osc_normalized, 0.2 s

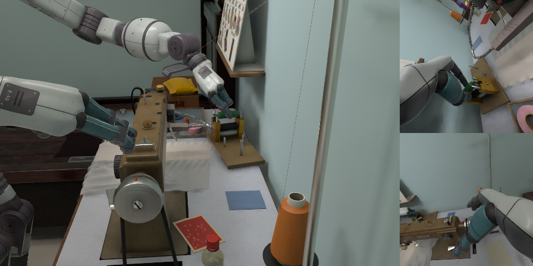R 552 -452 306, 12 70 -71, 98 -18 0, 119, tips 21 -14 152, 30 130 154, 6 130 155. L 798 146 109, 50 9 -86, -35 93 -10, 6, tips 20 -40 153, 24 -77 155, 9 -55 78. Base. Camera 750 -984 547, -3 91 -41, 100 3 -2

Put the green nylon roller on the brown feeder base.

[0.000, 0.000, 0.000, 0.000, 0.000, 0.000, -1.00, 0.000, 0.000, 0.000, 0.000, 0.000, 0.000, 0.000, 0.000, 0.000, 0.001, 0.001, -0.030, 0.000, 0.000, 0.000, 1.00, 0.000, 0.000, 0.000, 0.000, 0.000, 0.000, 0.000, 0.000, 0.000, 0.000, 0.000, 0.000]
